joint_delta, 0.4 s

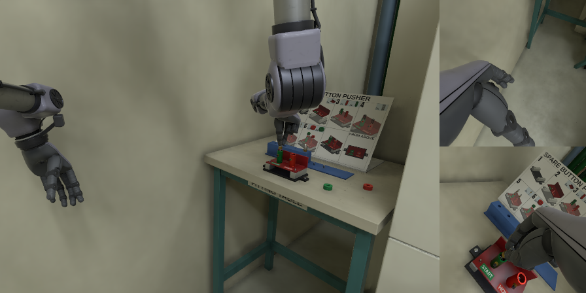R joints -6 8 87 -16 -46 42, 456 -373 976, 9 1 -100, 86 -50 8, 0, tips 15 41 124, 21 56 125, 5 49 125, -12 43 56, -28 40 51. L joints -39 6 114 21 -70 8, 129 230 934, -52 -32 -79, -84 1 54, 96, tips 15 12 123, 26 -105 124, 5 -106 125, -16 -106 122, -40 -102 103. Torso joints 730. Base. Camera -475 -109 1253, 95 -5 -30, -4 -100 1

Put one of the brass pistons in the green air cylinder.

R499501495499505502500t501510497i499489495m500500500r500500500l500500500
